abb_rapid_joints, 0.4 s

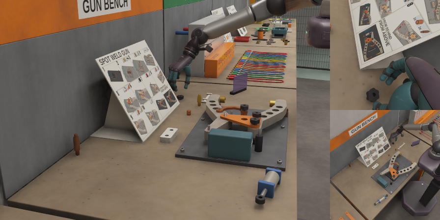R joints 52 102 71 65 -61 41 -55, 643 -84 58, 0 0 -100, 63 78 0, 41, tips 15 18 124, 24 74 125, 6 74 126, -10 40 66, -21 39 59. Torso joints 905. Base. Camera 191 1428 487, 31 -90 -32, -95 -32 -1
MoveAbsJ [52.1,102.1,71.1,65.3,-61.4,40.9,-54.8], vmax, fine, tool0;
g_MoveTo 41.0;
Set_thumb [15.3,18.5,124.2];
Set_index [23.9,74.5,125.4];
Set_middle [6.2,74.5,125.6];
Set_ring [-9.9,40.0,66.2];
Set_little [-21.4,38.9,59.5];
Set_torso [905.4];
Set_base [0.0,0.0,0.0];

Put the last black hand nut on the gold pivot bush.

MoveAbsJ [50.7,105.7,70.4,61.4,-61.2,39.5,-58.5], vmax, fine, tool0;
g_MoveTo 40.6;
Set_thumb [15.4,18.4,124.2];
Set_index [23.9,74.6,125.6];
Set_middle [6.2,74.4,125.6];
Set_ring [-9.9,40.0,66.0];
Set_little [-20.7,39.0,59.0];
Set_base [-0.1,0.1,0.0];
